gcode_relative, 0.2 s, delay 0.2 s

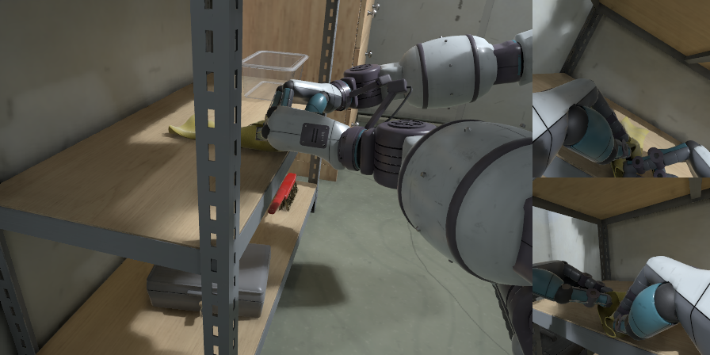R 518 -196 474, 21 76 -62, 84 18 50, 0, tips 21 50 154, 25 64 155, 9 54 84. L 524 -149 506, 55 -75 -36, -84 -50 -23, 0, tips 20 -45 155, 25 -65 155, 8 -56 78. Camera 359 517 757, 22 -86 -45, -96 -27 4

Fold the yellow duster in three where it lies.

T1 G91 G1 X0.2 Y0.3 Z0.0 A0.0 B0.0 C0.0 S0.4
T1 M100 (middle) 0.0 1.1 -1.6
